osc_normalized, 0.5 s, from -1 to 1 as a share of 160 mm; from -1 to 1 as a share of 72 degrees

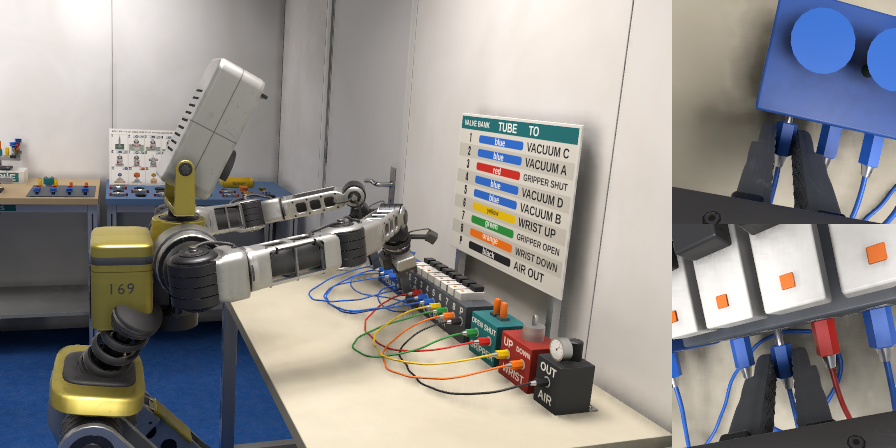R 597 133 56, 35 28 -89, 1 -95 -30, 15. L 606 354 56, 36 0 -93, 0 -100 0, 15. Base. Camera -87 -1348 521, 31 93 -19, 95 -31 6

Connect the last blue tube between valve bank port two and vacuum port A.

[0.075, -0.001, 0.003, 0.000, 0.000, 0.000, 0.91, 0.041, 0.000, 0.001, 0.000, 0.000, 0.000, 0.91, -0.002, 0.000, 0.000]
